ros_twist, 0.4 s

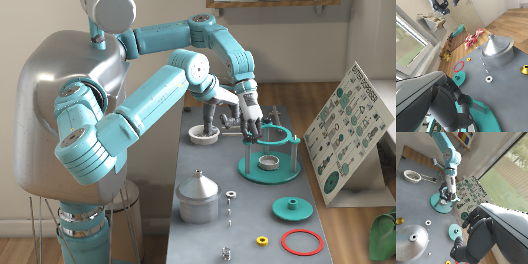R 450 -291 273, 0 0 -100, 77 64 0, 13, tips 17 27 106, 17 67 108, 6 43 74. L 531 -57 128, 0 0 -100, -36 93 0, 10, tips 18 -29 106, 18 -63 108, 6 -43 71. Base. Camera 437 -1473 865, -3 89 -45, 100 2 -3

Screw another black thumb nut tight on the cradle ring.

right_twist: {linear: {x: 0.000, y: 0.000, z: 0.000}, angular: {x: 0.00, y: 0.00, z: 0.00}}
right_gripper: {position: 0.013}
right_thumb: {thumb_x: 0.000, thumb_y: 0.000, thumb_z: 0.000}
right_index: {index_x: 0.000, index_y: 0.000, index_z: 0.000}
right_middle: {middle_x: 0.000, middle_y: 0.000, middle_z: 0.000}
left_twist: {linear: {x: -0.002, y: -0.005, z: 0.000}, angular: {x: 0.00, y: 0.01, z: -0.74}}
left_gripper: {position: 0.000}
left_thumb: {thumb_x: -0.002, thumb_y: 0.024, thumb_z: 0.011}
left_index: {index_x: -0.004, index_y: -0.023, index_z: 0.013}
left_middle: {middle_x: 0.000, middle_y: 0.000, middle_z: -0.001}
cmd_vel: {linear: {x: 0.000, y: 0.000}, angular: {z: 0.000}}
